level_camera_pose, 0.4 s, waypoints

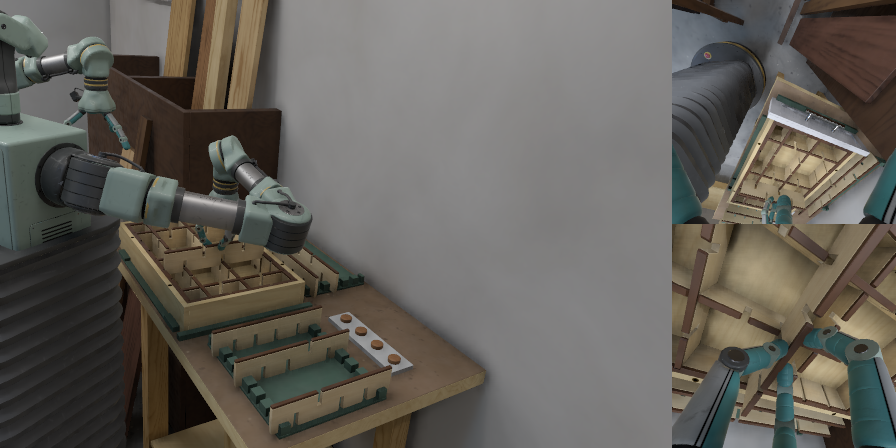R -223 603 1316, -5 100 8, -55 -10 83, 23, tips 0 -4 145, 24 15 146, -23 15 147. L -615 450 1577, 0 100 0, 0 0 100, 142, tips 0 109 127, 95 -55 129, -95 -55 129. Base. Camera 715, 4 37 93, 99 -11 0
R444651579495600508445490583023t500500500i500500500m500500500 L346613644500600500500500600142t500500500i500500500m500500500 B500500500

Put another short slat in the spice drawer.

R444654579494599509445489583019t500513491i498488497m502488497 Li501499499m499499499
